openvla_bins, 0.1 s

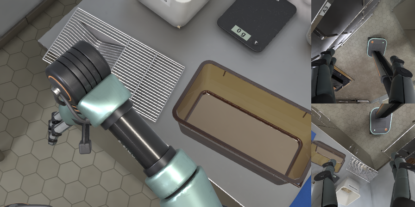R -116 51 933, -3 40 91, -100 6 -6, 126, tips 0 -75 146, 12 74 147, -12 74 147. L -811 83 994, -3 40 91, 100 -6 6, 126, tips 0 75 145, 12 -74 147, -12 -74 147. Camera 1348, 3 -40 -91

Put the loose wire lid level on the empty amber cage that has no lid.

128 125 121 128 128 128 255 128 128 128 128 128 128 128 128 128 128 125 121 128 128 128 255 128 128 128 128 128 128 128 128 128
